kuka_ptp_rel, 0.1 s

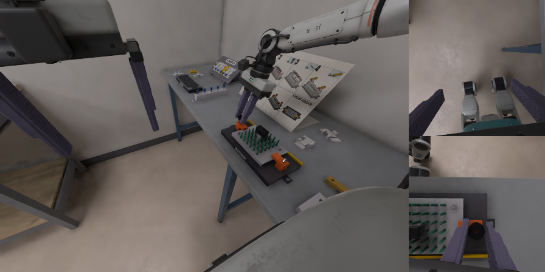R joints -38 135 19 84 -39 67 103, 495 -372 80, 3 20 -98, 99 -14 1, 31. L joints 111 14 -68 90 -67 115 -94, 371 31 249, 0 0 -100, 0 -100 0, 128. Torso joints 281. Base. Head -26 43. Camera 144 -36 405, 66 -32 -68, -44 -90 0

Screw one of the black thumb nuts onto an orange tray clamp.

R: PTP_REL {A1 0.57, A2 0.28, A3 -0.97, A4 0.43, A5 0.51, A6 -1.05, A7 3.45}
R: GRIP(0.0)
L: PTP_REL {A1 -0.01, A2 -0.04, A3 -0.02, A4 -0.06, A5 -0.02, A6 0.00, A7 -0.04}
